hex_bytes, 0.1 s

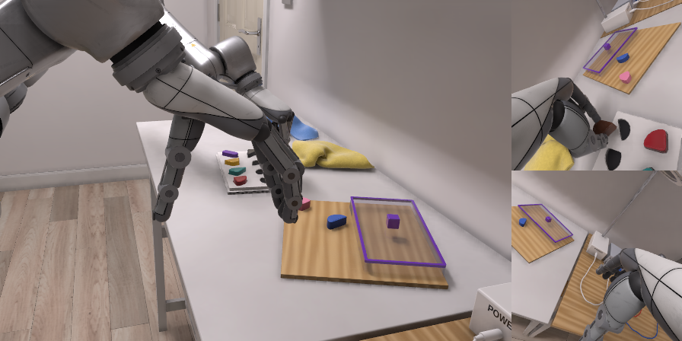R -27 213 446, 0 100 0, 99 0 14, 104, tips 9 -10 133, 25 112 135, 7 113 135, -11 113 131. L 45 365 1030, 4 100 -2, -88 4 48, 11, tips 16 -32 134, 17 -69 135, 7 -49 68, -12 -47 60. Base. Camera 1235, 1 37 93, 100 -2 0

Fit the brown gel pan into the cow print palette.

8048007FF8008008000008008008008008008008008008008008008007218AC80880E7E474EFFF800800800800800800800800800800800800800800800
